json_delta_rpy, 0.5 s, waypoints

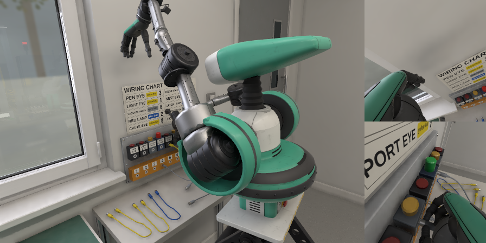R 564 -295 197, 47 4 -88, -18 -97 -14, 1, tips 15 35 106, 19 57 109, 7 45 63, -10 43 56, -22 41 51. L 513 -19 691, 3 0 -100, -100 0 -3, 96, tips 15 12 123, 21 -106 124, 4 -106 125, -13 -107 122, -28 -104 102. Base. Camera -227 649 666, 60 -75 -27, -79 -61 -5

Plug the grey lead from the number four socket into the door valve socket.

{"right": {"position": {"x": -0.1, "y": 0.0, "z": -0.5}, "rotation": {"roll": 0.1, "pitch": 0.0, "yaw": 0.0}, "grip": 0.00, "thumb": {"thumb_x": 5.3, "thumb_y": 23.0, "thumb_z": -14.9}, "index": {"index_x": 4.9, "index_y": -22.1, "index_z": -16.4}, "middle": {"middle_x": 0.0, "middle_y": 0.1, "middle_z": 0.3}, "ring": {"ring_x": -0.1, "ring_y": 0.2, "ring_z": -0.3}, "little": {"little_x": -0.2, "little_y": 0.6, "little_z": 0.7}}, "left": {"position": {"x": 2.0, "y": -0.5, "z": -0.7}, "rotation": {"roll": 0.0, "pitch": 0.1, "yaw": 0.0}}, "base": {"forward": -0.1, "left": 0.1, "turn_left": 0.0}}
